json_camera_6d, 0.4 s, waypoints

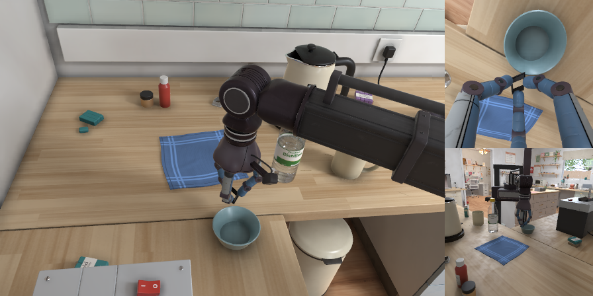R 21 91 731, -7 75 66, -99 4 -15, 17, tips 0 -19 147, 14 8 145, -14 7 145. Camera 623, 7 -75 -66
{"arm": {"position": [0.021, 0.091, 0.731], "rotation": [0.137, 0.660, -0.739, -0.988, 0.036, -0.150], "gripper": 0.017, "thumb": [0.000, -0.019, 0.147], "index": [0.014, 0.008, 0.145], "middle": [-0.014, 0.007, 0.145]}}

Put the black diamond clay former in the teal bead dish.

{"arm": {"position": [0.031, 0.129, 0.689], "rotation": [0.137, 0.656, -0.742, -0.988, 0.036, -0.151], "gripper": 0.002, "thumb": [0.000, -0.006, 0.140], "index": [0.010, -0.001, 0.142], "middle": [-0.010, -0.002, 0.142]}}
